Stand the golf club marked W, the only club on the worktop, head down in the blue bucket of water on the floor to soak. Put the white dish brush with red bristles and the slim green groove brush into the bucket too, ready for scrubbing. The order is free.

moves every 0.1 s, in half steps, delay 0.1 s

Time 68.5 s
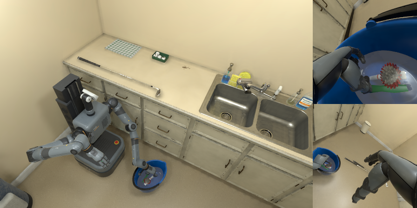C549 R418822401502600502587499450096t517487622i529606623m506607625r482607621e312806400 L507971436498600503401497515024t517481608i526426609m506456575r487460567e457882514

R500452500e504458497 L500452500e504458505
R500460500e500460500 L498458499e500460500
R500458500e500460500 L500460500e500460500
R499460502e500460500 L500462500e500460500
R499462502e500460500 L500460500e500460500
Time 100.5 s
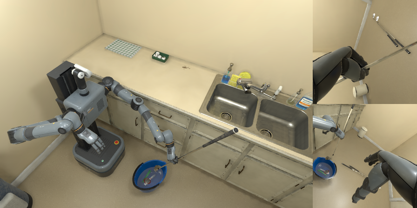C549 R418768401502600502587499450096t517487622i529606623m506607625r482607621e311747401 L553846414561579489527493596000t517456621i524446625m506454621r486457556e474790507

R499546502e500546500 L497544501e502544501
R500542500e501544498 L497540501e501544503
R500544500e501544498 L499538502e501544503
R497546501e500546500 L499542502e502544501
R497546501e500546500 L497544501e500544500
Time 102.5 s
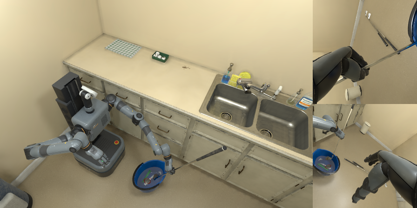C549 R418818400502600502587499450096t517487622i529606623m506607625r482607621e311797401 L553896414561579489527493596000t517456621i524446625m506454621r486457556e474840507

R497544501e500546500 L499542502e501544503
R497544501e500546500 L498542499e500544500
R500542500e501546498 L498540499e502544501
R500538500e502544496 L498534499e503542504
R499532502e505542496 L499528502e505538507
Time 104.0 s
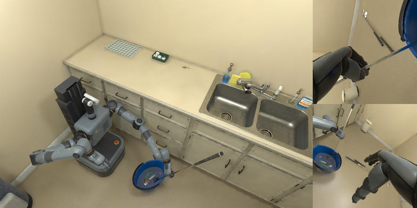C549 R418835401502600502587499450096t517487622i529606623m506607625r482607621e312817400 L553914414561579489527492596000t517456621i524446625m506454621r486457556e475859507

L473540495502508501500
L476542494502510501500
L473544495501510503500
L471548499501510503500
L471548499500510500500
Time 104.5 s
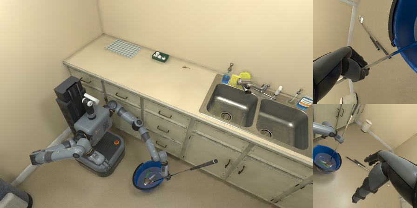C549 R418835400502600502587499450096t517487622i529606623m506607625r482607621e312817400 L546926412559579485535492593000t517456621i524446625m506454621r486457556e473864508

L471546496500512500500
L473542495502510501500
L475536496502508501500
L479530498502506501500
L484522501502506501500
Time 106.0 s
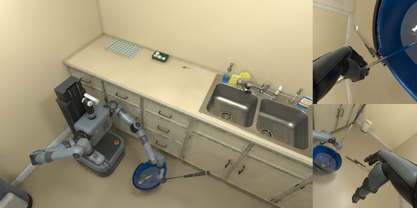C549 R418835401502600502587499450096t517487622i529606623m506607625r482607621e312817400 L538940411558579479545491589000t517456621i524446625m506454621r486457556e469872506

hold
hold
L500498500500500500500t500482492i499514494m500506496
Lt500494498i500505499m500502499
Lt500501500i500499500m500499500
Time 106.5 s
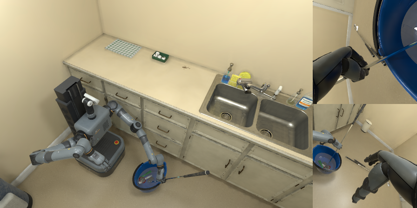C549 R418835401502600502587499450096t517487622i529606623m506607625r482607621e312817400 L538940411558578478545491589000t517456621i524446625m506454621r486457556e469872507

Lt500501500m500499500
Lt499502499i500499499m500498499
Lt499502500i500499500m500498500
Lt499506501i501494500m500492501r500501501
Lt499514502i501487500m500487502r500501505
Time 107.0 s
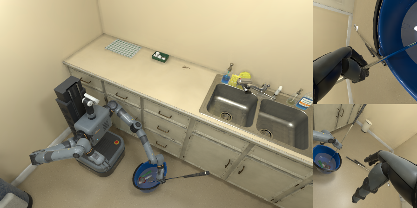C549 R418835401502600502587499450096t517487622i529606623m506607625r482607621e312817400 L538940411558578479545491589000t518458621i524443625m506451621r486457557e469872506

Lt499520502i502482498m500483502r500503506
Lt500522501i502482498m500476502r500502507
Lt500522500i502483499m500473500r500501505
Li501489501m500479500r500500504
Lt500509500m500491500
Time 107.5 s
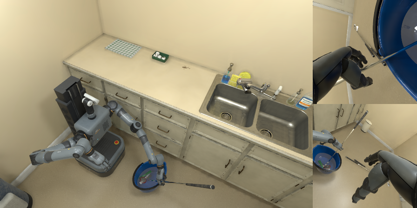C549 R418835401502600502587499450096t517487622i529606623m506607625r482607621e312817400 L538940411558579479545491589051t517486623i527418624m506418624r487460565e469872506

hold
Lm500502500
Lm500501500
hold
hold
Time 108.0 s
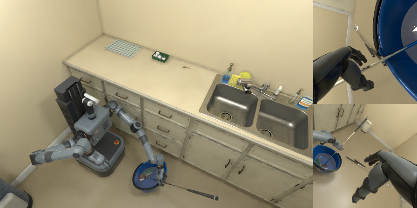C549 R418835401502600502587499450096t517487622i529606623m506607625r482607621e312817400 L538940411558579479545491589061t517492623i527415625m506414624r487460566e469872507

R500498500 L500498500
R500492500e500492500 L500492500e502486501
R500482500e500480500 L500482500e503476499
R499470502e499470502 L500470500e500468500
R499462502e500464500 L499462502e503464504
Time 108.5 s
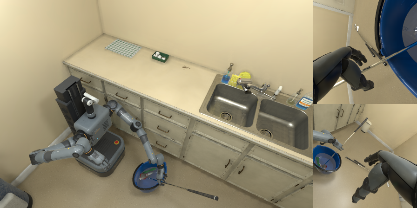C549 R418832401502600502587499450096t517487622i529606623m506607625r482607621e312815400 L538937411558579479545491589061t517492623i527415625m506414624r487460566e470869507

R500452500e502460496 L499452502e505460507
R500448500e505458496 L499448502e506458510
R500454500e501458498 L502454501e503458504
R500460500e500460500 L500460500e500460500
R500460500e500460500 L498460499e500460500
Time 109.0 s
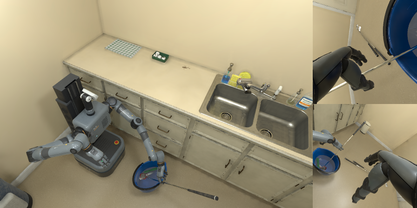C549 R418819401502600502587499450096t517487622i529606623m506607625r482607621e313805400 L538925411558579479545491589061t517492623i527415625m506414624r487460566e471858508

R500460500e500460500 L500460500e498460499
R500460500e500460500 L500460500e500460500
R500462500e500460500 L500462500e500460500
R499462502e499460502 L500460500e500460500
R499460502e500460500 L500460500e500460500
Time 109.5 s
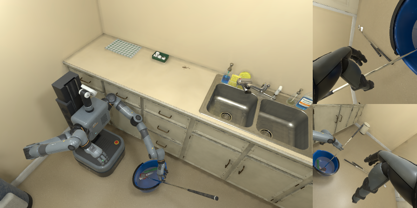C549 R418809401502600502587499450096t517487622i529606623m506607625r482607621e313794400 L538914411558579479545491589061t517492623i527415625m506414624r487460566e471847508

R500460500e500460500 L500460500e500462500
R500462500e500460500 L500462500e500462500
R500460500e500462500 L497462501e499462502
R500458500e500458500 L500458500e500458500
R500458500e500458500 L500458500e500458500
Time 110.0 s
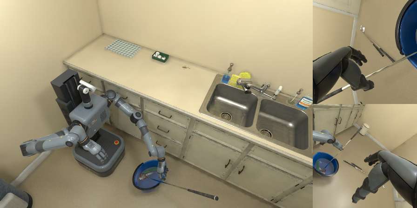C549 R418798401503600502587499450096t517487622i529606623m506607625r482607621e312783400 L538903411558579479545491589061t517492623i527415625m506414624r487460566e471837508

R500462500e500460500 L500460500e498460499
R500460500e500460500 L500460500e498460499
R500458500e500458500 L500458500e500458500
R500460500e500458500 L500460500e500458500
R499460502e500460500 L500460500e500460500
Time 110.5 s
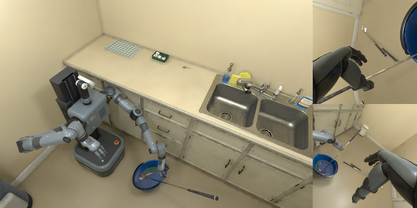C549 R418787400502600502587499450096t517487622i529606623m506607625r482607621e313772400 L538892411558579479545491589061t517492623i527415625m506414624r487460566e471826508

R500466500e497460501 L500464500e497462496
R500474500e495462504 L500474500e492464489
R500484500e495474504 L500484500e493476492
hold
hold
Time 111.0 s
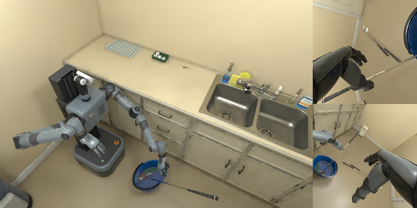C549 R417780401502600502587499450096t517487622i529606623m506607625r482607621e312762401 L538885411558578479545491589061t517492623i527415625m506414624r487460566e470816506

L500500500
hold
hold
hold
hold
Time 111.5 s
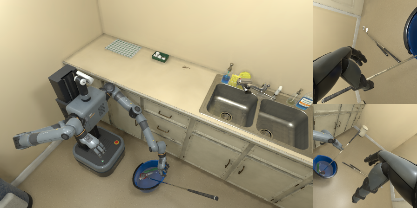C549 R418780401502600502587499450096t517487622i529606623m506607625r482607621e312762401 L538885411558579479545491589061t517492623i527415625m506414624r487460566e470816507

hold
hold
hold
hold
hold
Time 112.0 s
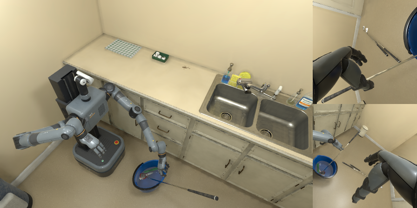C549 R418780400502600502587499450096t517487622i529606623m506607625r482607621e312762401 L538885411558579479545491589061t517492623i527415625m506414624r487460566e470816507

hold
hold
hold
hold
hold
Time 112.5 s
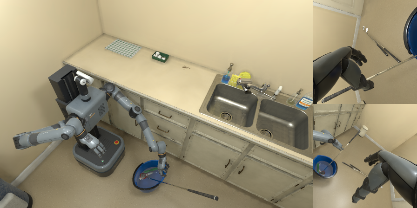C549 R418780400502600502587499450096t517487622i529606623m506607625r482607621e312762401 L538885411558579479545491589061t517492623i527415625m506414624r487460566e470816507

done
